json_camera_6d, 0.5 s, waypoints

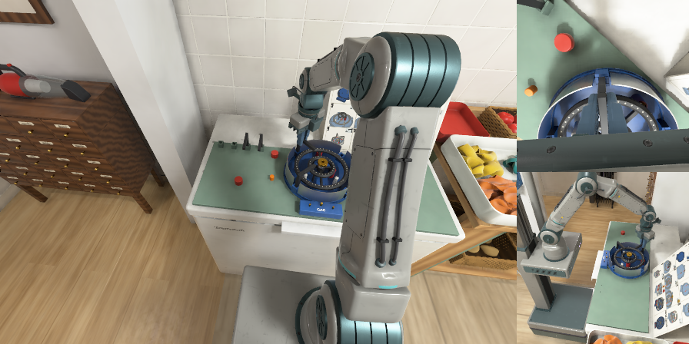R 153 -111 785, -1 62 79, 79 -48 38, 10. Base. Camera 661, 0 -62 -78
{"arm": {"position": [0.153, -0.111, 0.785], "rotation": [-0.609, -0.627, 0.485, 0.793, -0.476, 0.381], "gripper": 0.010}, "base": [0.000, 0.000, 0.000]}

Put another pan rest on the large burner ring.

{"arm": {"position": [0.153, -0.104, 0.794], "rotation": [-0.609, -0.627, 0.486, 0.793, -0.476, 0.381], "gripper": 0.000}, "base": [0.000, 0.000, 0.000]}
